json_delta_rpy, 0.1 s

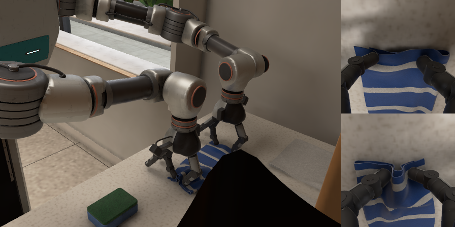R 606 69 18, 2 0 -100, -97 26 -2, 20, tips 0 -18 144, 23 94 136, 0 19 145, -23 95 136. L 653 272 20, 1 -1 -100, 97 -26 2, 45, tips 0 32 145, 23 -102 129, 0 -31 147, -23 -100 131. Base. Camera 866 -517 535, -40 79 -47, 88 48 5

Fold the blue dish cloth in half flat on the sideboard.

{"right": {"position": {"x": 0.0, "y": 0.6, "z": 2.1}, "rotation": {"roll": 0.0, "pitch": 0.4, "yaw": 0.0}, "grip": 0.14, "thumb": {"thumb_x": 0.0, "thumb_y": 1.7, "thumb_z": -0.8}, "middle": {"middle_x": 0.0, "middle_y": -3.3, "middle_z": -0.3}, "ring": {"ring_x": 0.0, "ring_y": -0.6, "ring_z": 0.9}}, "left": {"position": {"x": -0.2, "y": -0.8, "z": -0.3}, "grip": 0.42}}
